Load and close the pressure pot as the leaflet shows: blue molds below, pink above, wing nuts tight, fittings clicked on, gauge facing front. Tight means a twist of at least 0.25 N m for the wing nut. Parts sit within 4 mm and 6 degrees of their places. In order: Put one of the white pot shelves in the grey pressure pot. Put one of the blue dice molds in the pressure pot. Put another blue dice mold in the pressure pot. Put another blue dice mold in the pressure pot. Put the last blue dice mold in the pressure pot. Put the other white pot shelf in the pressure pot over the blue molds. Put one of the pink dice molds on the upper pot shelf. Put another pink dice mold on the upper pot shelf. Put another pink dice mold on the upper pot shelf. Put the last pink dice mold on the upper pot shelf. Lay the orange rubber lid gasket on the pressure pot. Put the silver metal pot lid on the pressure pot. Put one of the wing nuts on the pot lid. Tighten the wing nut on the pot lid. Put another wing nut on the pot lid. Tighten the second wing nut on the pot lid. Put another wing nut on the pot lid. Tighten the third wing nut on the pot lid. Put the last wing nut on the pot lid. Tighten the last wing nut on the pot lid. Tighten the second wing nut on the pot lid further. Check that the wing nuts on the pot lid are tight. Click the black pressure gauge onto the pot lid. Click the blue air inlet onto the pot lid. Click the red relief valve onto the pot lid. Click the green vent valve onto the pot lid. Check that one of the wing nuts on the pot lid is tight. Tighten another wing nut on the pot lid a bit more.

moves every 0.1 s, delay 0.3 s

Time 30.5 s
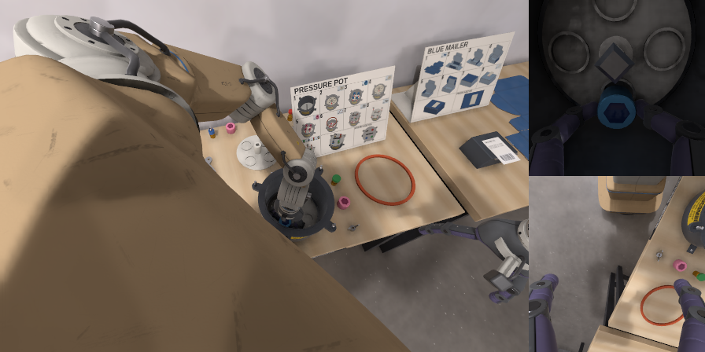C560 R596615270500600500443500582126t500426646i500574647e603526221 L522688314500600499587500451036t500526646i500474646e494579343 E555560

L501503499
L501504499
L500504499
L500504499
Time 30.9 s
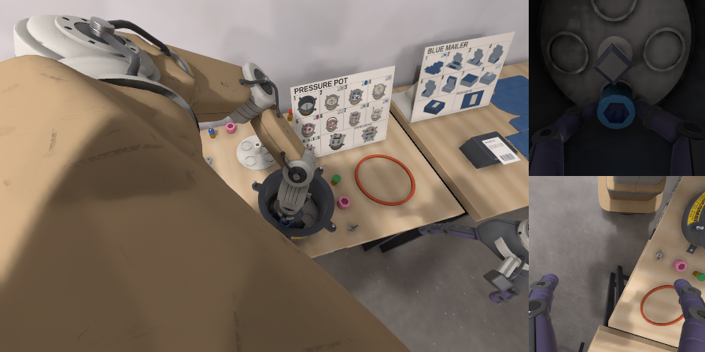C560 R596615270500600500443500582126t500426646i500574647e603526221 L522688314500600500587500451036t500526645i500474646e494580343 E555560

L500504499
L500502499
hold
hold
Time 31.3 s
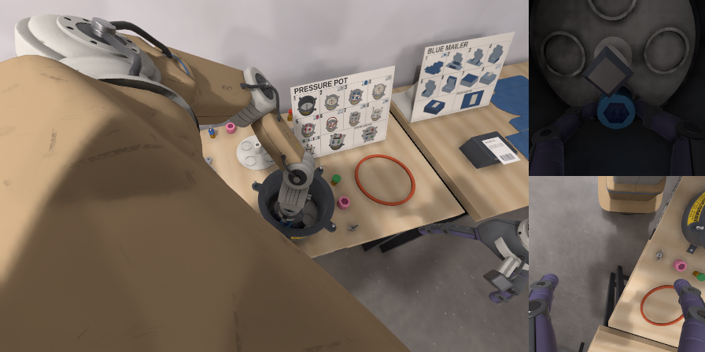C560 R596615270500600500443500582126t500426646i500574647e603526221 L522691314500600499587500451036t500526645i500474646e495581341 E555560

L499499499t500492498i500513497
Lt500501500i500501500
Lt500502500i500498500
Lt500504500i500496500
Li500496500
Lt500503500
Lt500502500
Lt500502500
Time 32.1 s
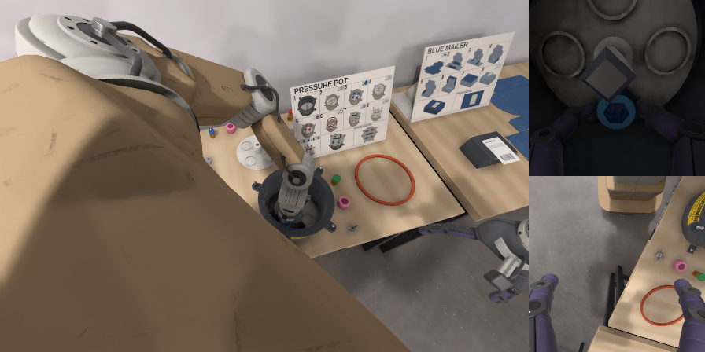C560 R596615270500600500443500582126t500426646i500574647e603526221 L522691314500600500587500451044t500530646i500469647e495581341 E555560

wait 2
L499494499
L499488499
L500483500i500499500
L500479499
L499472499
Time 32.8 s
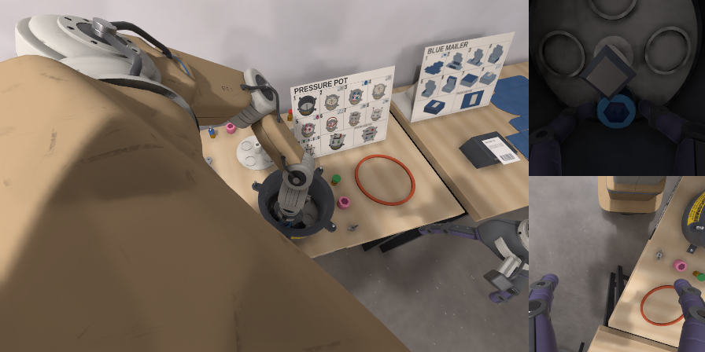C560 R596615270500600500443500582126t500426646i500574647e603526221 L522690314500600500587500451047t500532646i500468647e495580342 E555560

L499468500e502481513
L498465501
L498462501
L498463501
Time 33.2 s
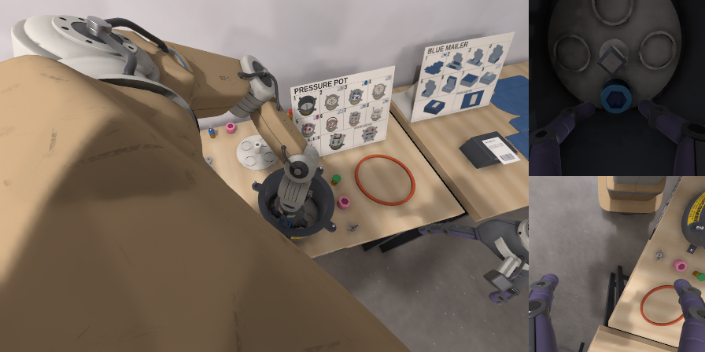C560 R596615270500600500443500582126t500426646i500574647e603526221 L522680314500600500587500451048t500532646i500468646e494574347 E555560

L498466501
L499470500
L499475500
L499480499
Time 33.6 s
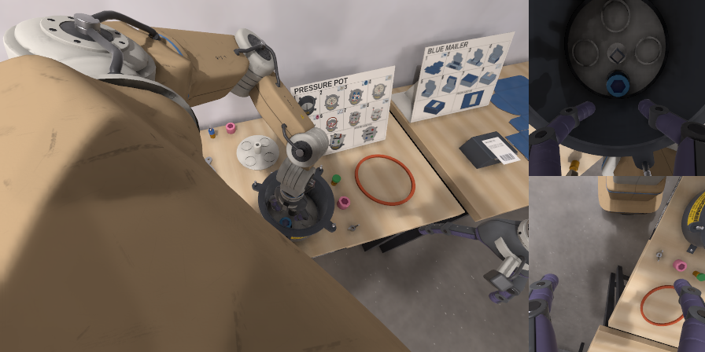C560 R596615270500600500443500582126t500426646i500574647e603526221 L521665315501600500587499451048t500532646i500468646e494566353 E555560

L500486499
hold
hold
hold
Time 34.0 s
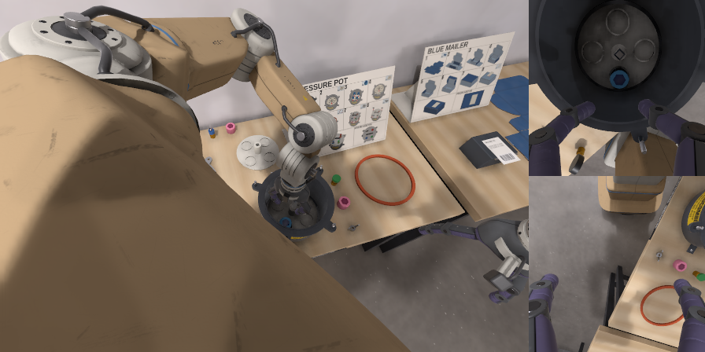C560 R596615270500600500443500582126t500426646i500574647e603527221 L521656315500600500587500451048t500532646i500468646e494562354 E555560

L495496501500499500500t500505500i500496500
L489494503500498500500
L482492507500496500500i500496500
L476490510500494500500
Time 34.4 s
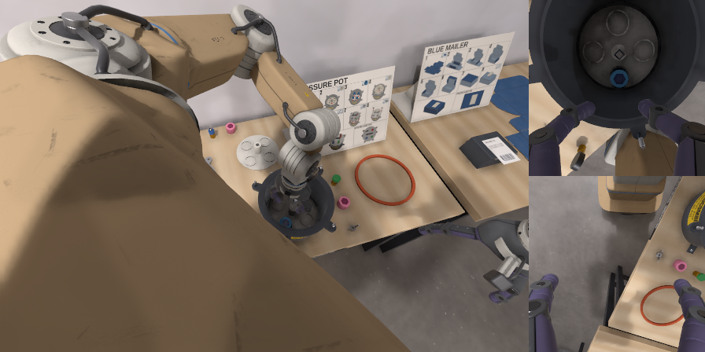C560 R595615270500600500443500582126t500426646i500574647e603526221 L521654315500600499587500451048t500532646i500467646e494560355 E555560

L470486514500493500500
L465483517500491500500
L462483518500491501500
L461483519500490501500
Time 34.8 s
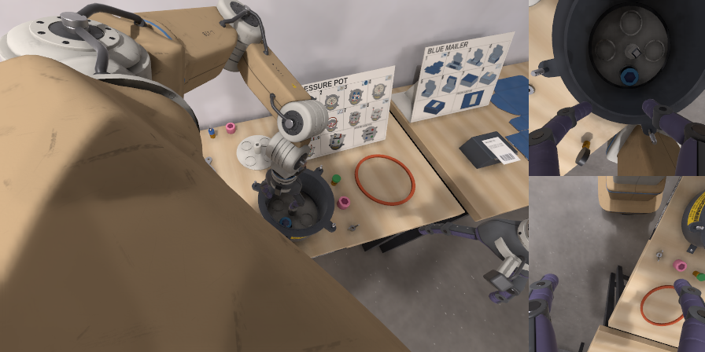C560 R595615270500600500443500582126t500426646i500574647e603526221 L514651319500600499590500456057t500537646i500464646e487559358 E555560

L461483519500490501500
L459483518500490500500
L458484517500490500500
L457484516500490501500
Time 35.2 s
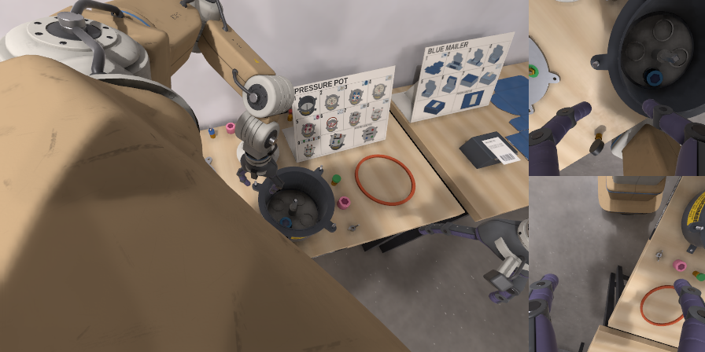C560 R596615270500600500443500582126t500426646i500574647e604526220 L496644328500600499596500471057t500537646i500463646e461550364 E555560

L456484514500490501500
L455485512500491501500
L456487510500491500500
Re499501502 L455488509500491500500e448485460
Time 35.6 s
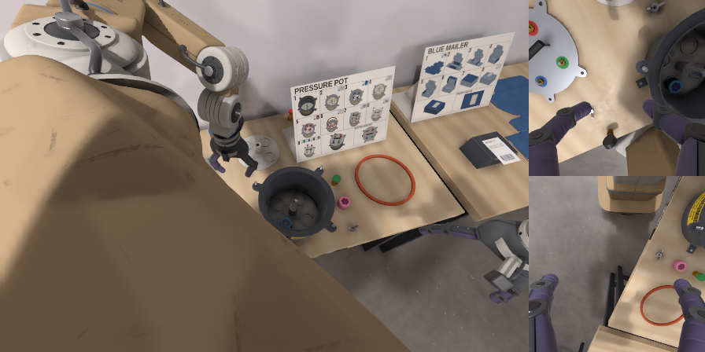C560 R596615270500600500443500582126t500426646i500574647e604527220 L481638335500600499599500483057t500537646i500463646e441544361 E555560

L454489508500491501500e454488456
L454489506500491501500
L453488505500491501500
L453487505501491500500
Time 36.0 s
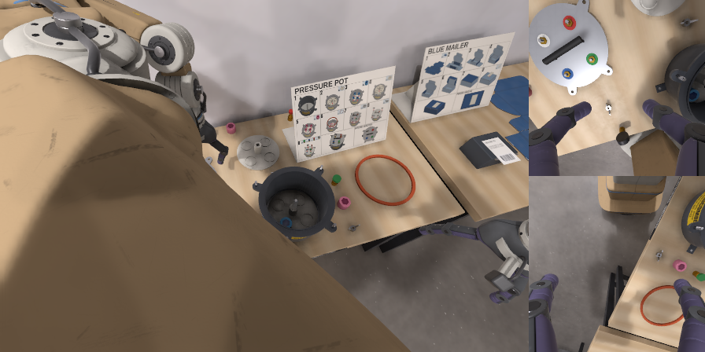C560 R596615270500600500443500582126t500426646i500574647e604527220 L462632341500600499600500497057t500537646i500463646e416536346 E555560

L453487506501491500500
L453488507500491501500e485490463
L453488506500491501500
L454487505500491500500
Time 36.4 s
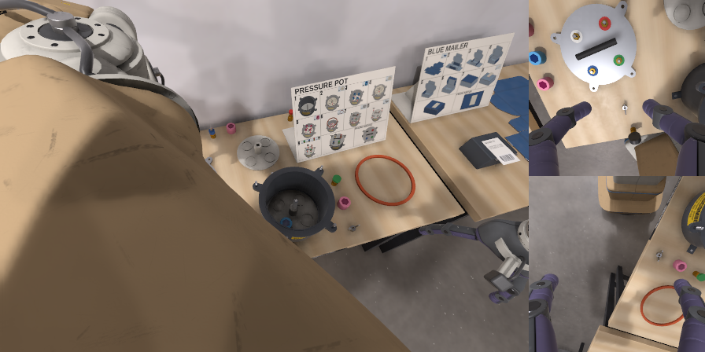C560 R596615270500600500443500582126t500426646i500574647e604527220 L442628344500600499599500511057t500537646i500463646e400530325 E555560

L454490503501491501500
L453494501500491501500
L453496499500492500500e498498485
L452495498500493500500e498499487
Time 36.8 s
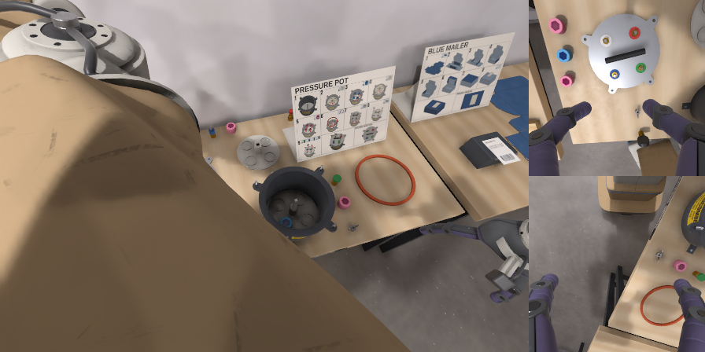C560 R596615270500600500443500582126t500426646i500574647e604527221 L419622348501600499597500525057t500537646i500463646e395524307 E555560

L453496498501493501500e500494495
L456498498501493501500e503485505
L462499498500494501500e505485510
L469499498500496501500e505490510
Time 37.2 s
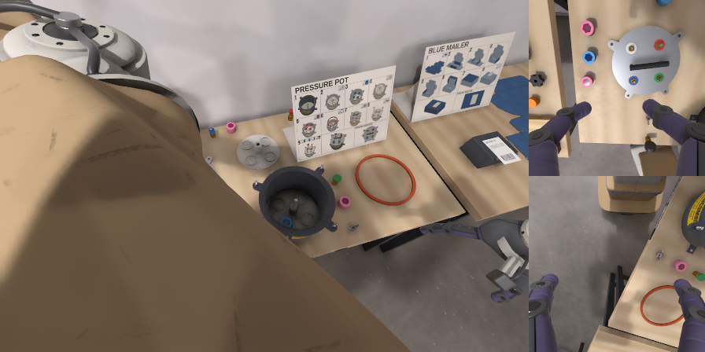C560 R596614270500600500443500582126t500426646i500574647e605526221 L399621348501600499593499536057t500537646i500463646e395522302 E555560

L477499498501497501500e503495508
L484498498e502497505
L492499498e501499504
hold
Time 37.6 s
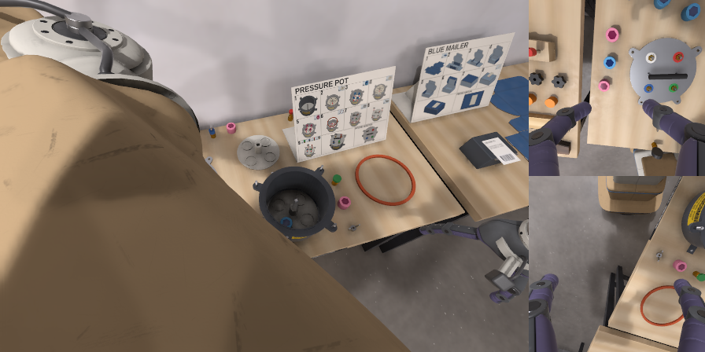C560 R597614270500600500443500582126t500426646i500574647e605526220 L384621348501600499590500544057t500537646i500463646e397517306 E555560

hold
hold
L500498498
hold
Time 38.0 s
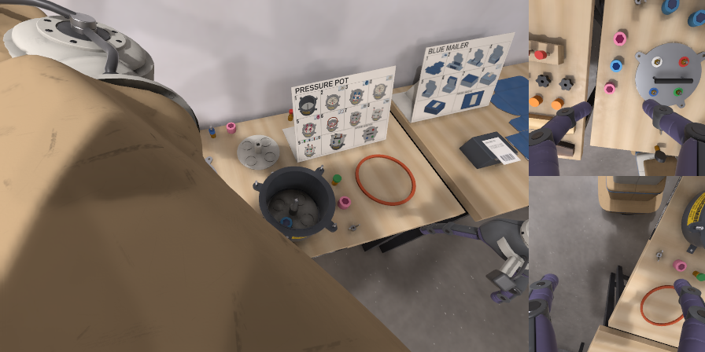C560 R597614270500600500443500582126t500426646i500574647e605527221 L381621348500600499590500545057t500537646i500463646e397516307 E555560

R500500498 L500500498
R500503498e500508501 L500503498e502500506
R500509498e500516501 L500508498e505501509
R500514499e500522501 L500513498e505507509
R500519499e500527501 L500518498e505512509
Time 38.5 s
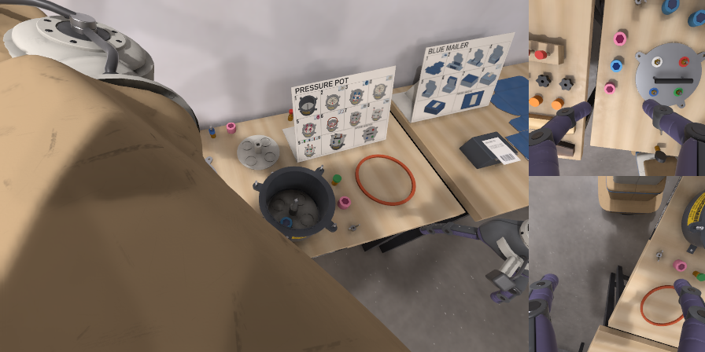C560 R597615270500600500443500582126t500426646i500574647e605528221 L381621347500600499590500545057t500537646i500463646e397516307 E555560

R500522498e500529501 L500522499e504516510
R499524498e500530501 L500525498e504519510
R499524498e500529501 L499523498e503519509
R500520498e499524501 L499519498e503518507
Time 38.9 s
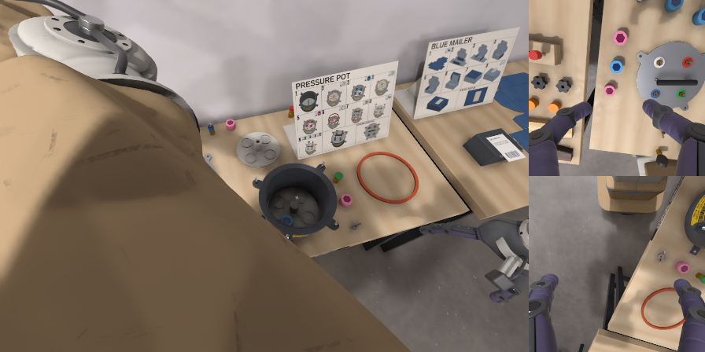C560 R597615270500600500443500582126t500426646i500574647e605532220 L381621347500600499590500545057t500537646i500463646e399513311 E555560

R500517499e499522501 L500517498e503517506
R500519499e499523502 L500519498e503518506
R500521498e499525502 L500520498e503520506
R499521498e499524501 L500520499e503520506
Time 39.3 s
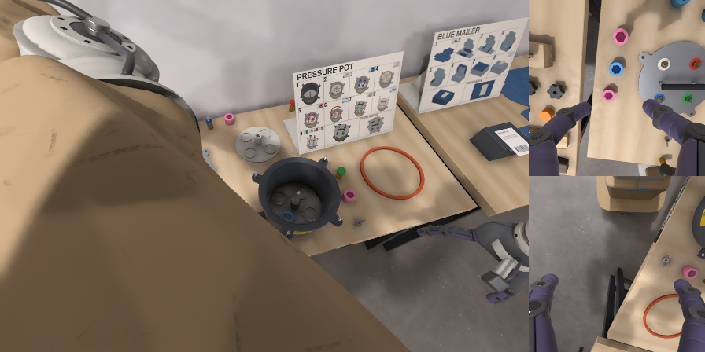C560 R597616270500600500443500582126t500426646i500574647e606534220 L381623347500600499590500544057t500537646i500463646e401512313 E555560

R499521498e499524501 L500521499e503521506
R499521499e499523502 L500521498e503521506
R500520499e499522502 L500520498e503520506
R500521498e499522501 L500520499e503520506
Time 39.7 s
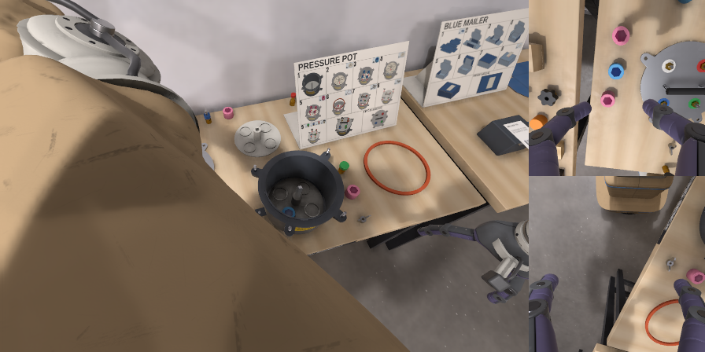C560 R596616270500600500443500582126t500426646i500574647e606534220 L381623347500600499590500544057t500537646i500463646e401510315 E555560

R500520498e500521501 L499519499e503520506
R500519498e500520501 L499518498e503519506
R499518498e499519502 L500518498e503519506
R499519499e499520502 L500519498e503520506
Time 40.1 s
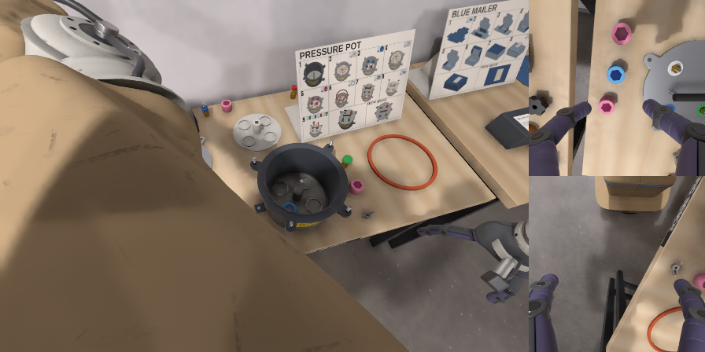C560 R596617270500600500443500582126t500426646i500574647e606536220 L380623347500600499590500544057t500537646i500463646e403509317 E555560

R500519499e499521502 L500519499e504520507
R500520499e500522501 L500520499e504520508
R500518498e500519501 L500518499e504519508
R500516498e500518501 L499516498e505517507
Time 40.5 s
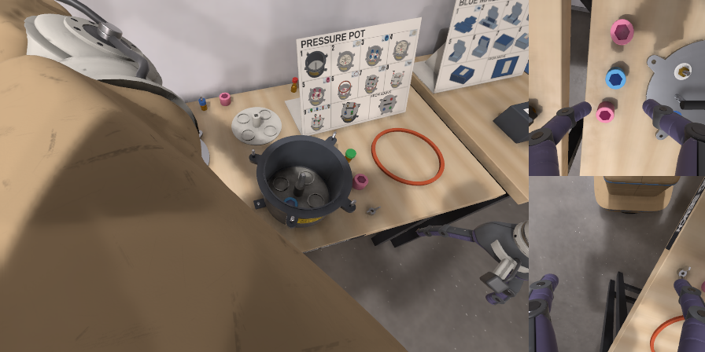C560 R596616269500600500443500582126t500426646i500574647e605536220 L380623347500600499590500545057t500537646i500463646e404508319 E555560

R500511499e500515501 L500511498e506514506
R499507499 L500506499e506509507
Le504504507
hold
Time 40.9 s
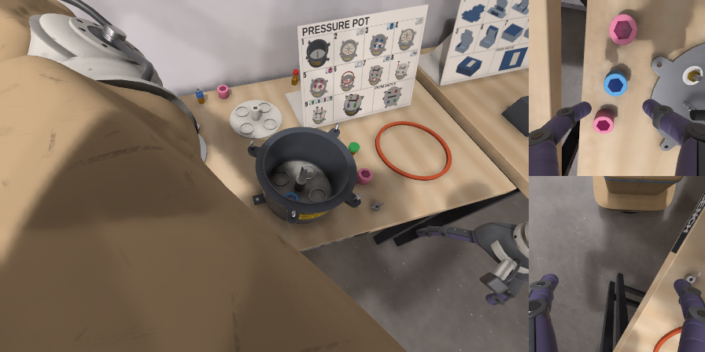C560 R596616269500600500443500582126t500426646i500574647e606535220 L380622346500600499590500544057t500537646i500463646e406506322 E555560

L500500498
hold
hold
L500503499
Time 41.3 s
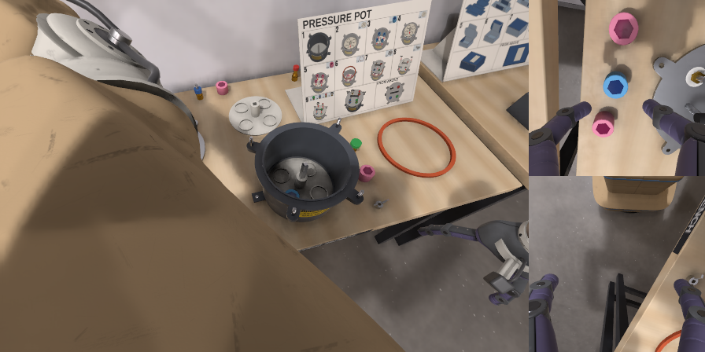C560 R595614269500600500443500582126t500426646i500574647e605533220 L379621346500600499590500545057t500537646i500463646e407505323 E555560

R500499498 L500509499
L499514499500499500500
L499518499
L499521499
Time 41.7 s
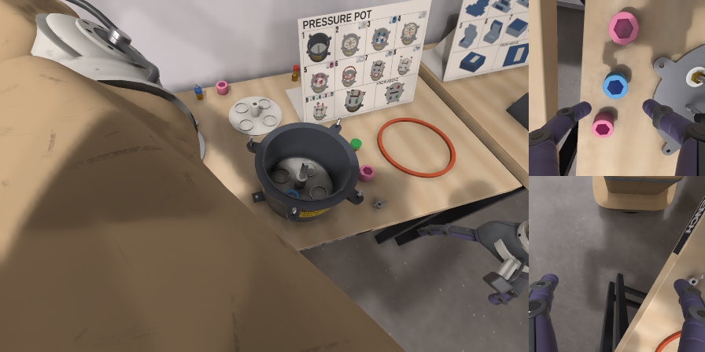C560 R595615269500600500443500582126t500426646i500574647e605533220 L380622346500600499590500544057t500537646i500463646e406506324 E555560

L498522499
L498521498500500500500
L498519498
L499515499
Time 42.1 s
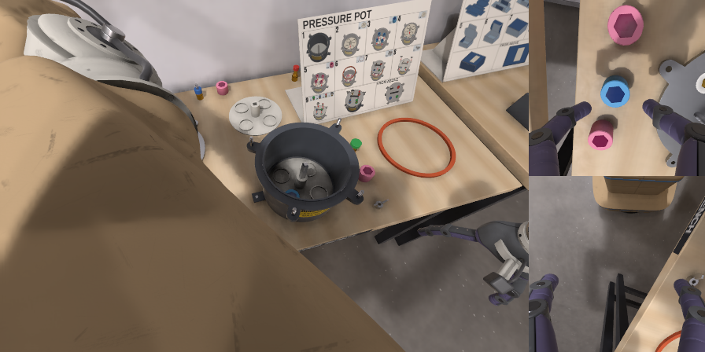C560 R595615269500600500443500582126t500426646i500574647e605533220 L379631346500600499589500545057t500537646i500463646e404514326 E555560

L500510499
hold
L500500499
L500499499
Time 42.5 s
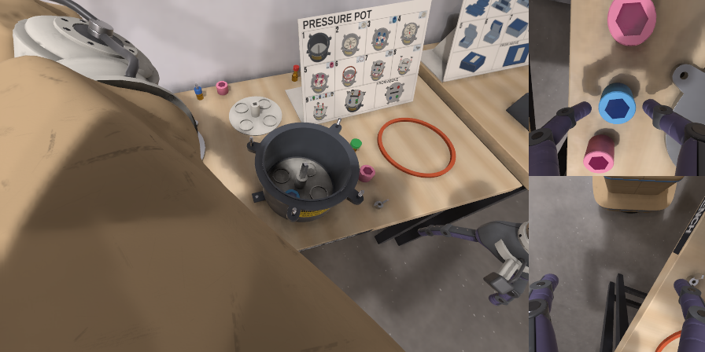C560 R595615269500600500443500582126t500426646i500574647e606533219 L379638346501600499589500545057t500537646i500463646e404520327 E555560

hold
Lt500495500i500505500
hold
Li500505500
Lt500496500i500505500
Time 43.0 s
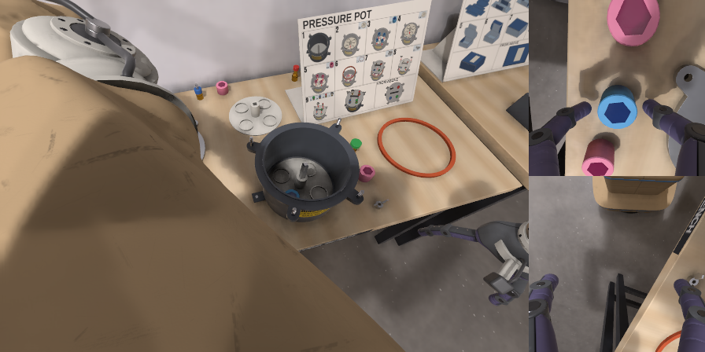C560 R595615269500600500443500582126t500426646i500574647e605533219 L379640346500600499589500545056t500536646i500464646e403521328 E555560

Lt500496500i500505500
Lt500496500i500505500
Lt500496500i500505500
Lt500496500i500505500
